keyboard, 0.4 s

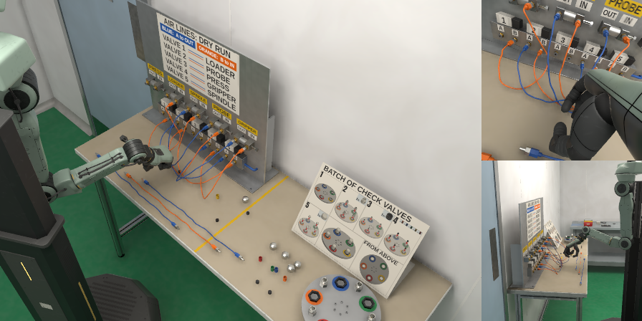R -345 1370 1367, -24 95 22, 78 5 62, 11, tips 22 35 129, 24 78 131, 8 53 89, -13 48 80. Base. Camera 1464, 0 70 71, 100 0 0

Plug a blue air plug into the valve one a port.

> a27 f29 s14 i1 q12 j1 x1
